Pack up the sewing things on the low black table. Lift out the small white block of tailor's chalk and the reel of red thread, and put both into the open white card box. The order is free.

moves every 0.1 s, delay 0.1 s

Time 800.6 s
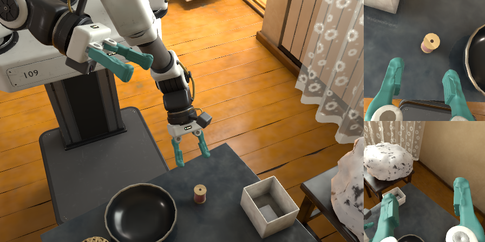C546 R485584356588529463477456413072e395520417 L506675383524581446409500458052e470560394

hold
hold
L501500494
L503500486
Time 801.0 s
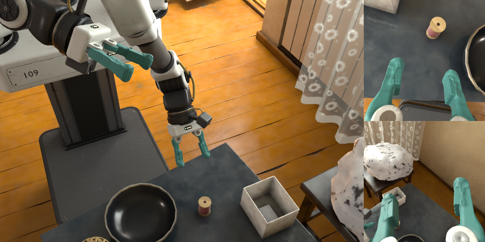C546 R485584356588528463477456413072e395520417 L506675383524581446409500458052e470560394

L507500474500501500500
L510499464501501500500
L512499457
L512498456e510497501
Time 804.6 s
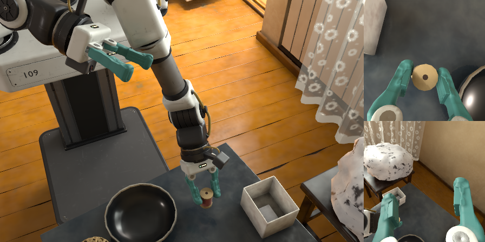C546 R485584356588528463477456413072e395520417 L514678360523582447408500460028e476563392

L514472500502499501500
L509483500
hold
hold
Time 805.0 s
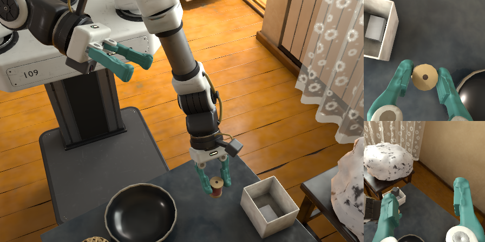C546 R485584356588528463477456413072e395520417 L519668360522583449409499459028e480553398

hold
L508498500501500500500
L517496500
L533494499503500501500
L546494499504500502500
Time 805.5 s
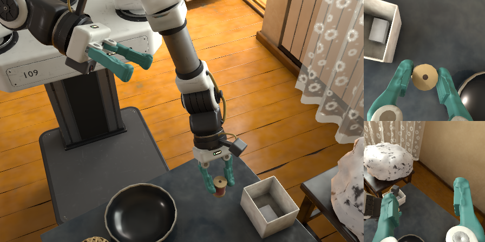C546 R485584356588528463477456413072e395520417 L521668360522584450409500459028e482552398

L555495499504500502500
L556497500504500502500e559503524
L545498500503500501500e550504524
L532498500e538504521
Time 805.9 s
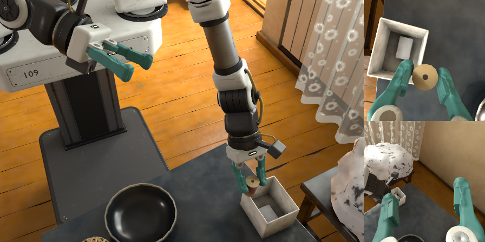C546 R485584356588529463477456413072e395520417 L540667359520587454409500459028e500552404

L516498500501500500500e520503511
Le508501505
hold
hold
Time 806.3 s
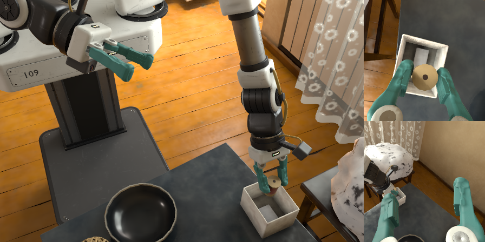C546 R485584356588529463477456413072e395520417 L549666359520588456409500459028e510553410

hold
L499499501
hold
L499499501
hold
L499499501
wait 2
L498505502501499500500
L498512503502499501500
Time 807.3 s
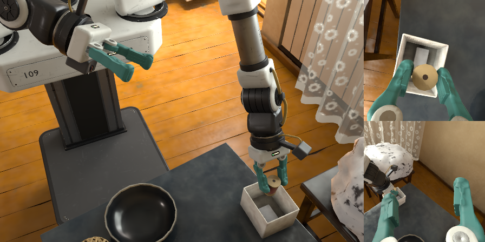C546 R485584356588529463477456413072e395520417 L548666359520588456409500459028e510553410

L496523506505499502500
L496530509508500503500
L495533510508500504500
L497530508506500503500
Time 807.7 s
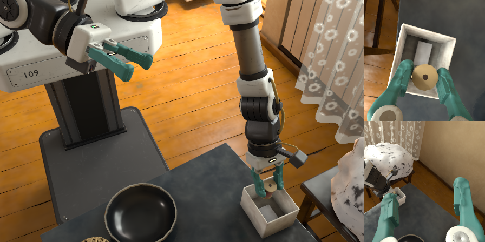C546 R485584356588529463477456413072e395520417 L547674361518591462409500458028e514558409

L498525504
L498520502
L499513500
L499507500500500500515
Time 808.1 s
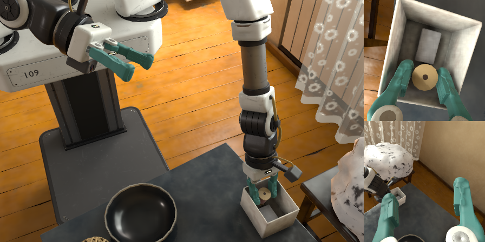C546 R485584356588529463477456413072e395520417 L547685363515593467409500458028e519566410

L500503500500500500509
hold
L500499501
hold
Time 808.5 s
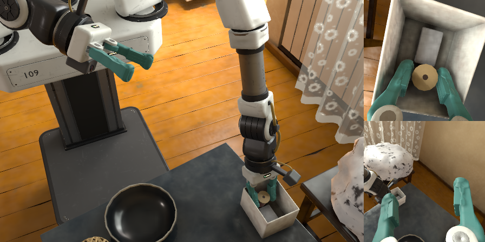C546 R485584356588529463477456413072e395520417 L546687363515593467409500458028e519569408

hold
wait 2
L499495500
L499489499
L500477498498500498500
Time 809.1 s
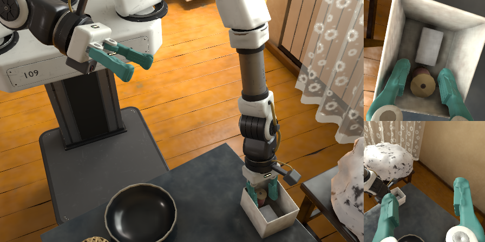C546 R485584356588529463477456413072e395520417 L547687363515593467409500458037e519568409

L501465498495500497500
L498457498493499496500
L496454501491497496515
L490457509490494495500
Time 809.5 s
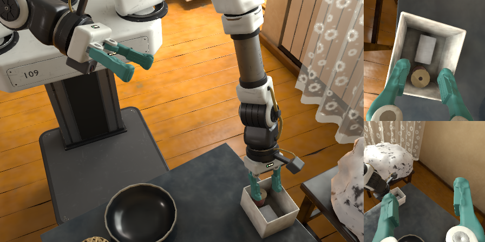C546 R485584356588529463477456413072e395520417 L547676362518591462409500458037e512559407

L485460518489490493500
L481465525488487492500
L481468527489486492500
L486476522491489494500
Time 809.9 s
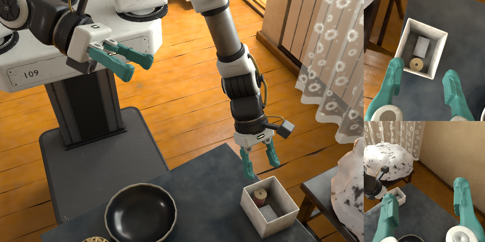C546 R485584356588529463477456413072e395520417 L542661368529583453414501448052e493548405

L490484516494492496500
L495493508
L498497503
hold
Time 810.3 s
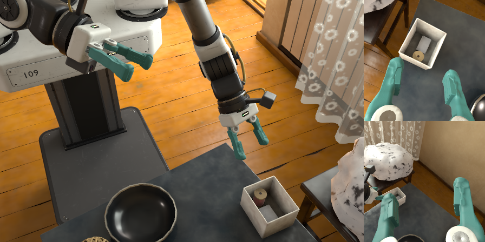C546 R485584356588529463477456413072e395520417 L537654374539577450421500439052e484543405

hold
hold
hold
hold
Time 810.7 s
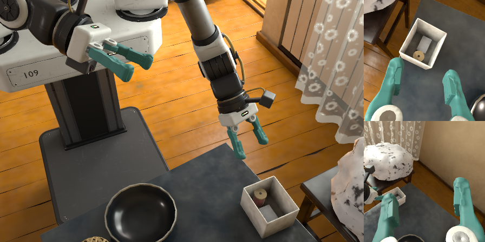C546 R485584356588529463477456413072e395520417 L537654374539577450421500439052e484543405

hold
hold
hold
hold
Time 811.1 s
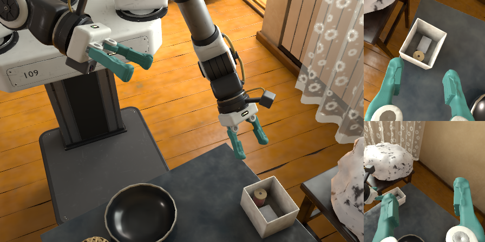C546 R485584356588529463477456413072e395520417 L537654374539577450421500439052e484543405

done
